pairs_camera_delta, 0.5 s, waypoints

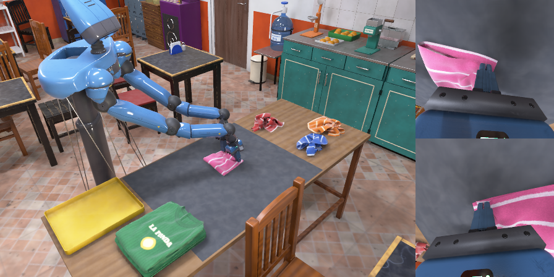R 182 123 1872, 29 77 56, -73 56 -38, 2. L 99 66 1966, 1 94 34, 76 -23 61, 2. Base. Camera 1981, -3 -83 -56

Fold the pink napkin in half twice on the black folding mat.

R: position x=+4 y=-1 z=+2 rotation rx=+0.0 ry=+0.0 rz=-0.1 grip=-2 | L: position x=-4 y=-3 z=+5 rotation rx=+0.5 ry=+0.5 rz=-0.8 grip=-2 | base forward=+0 left=+0 turn_left=+0.0
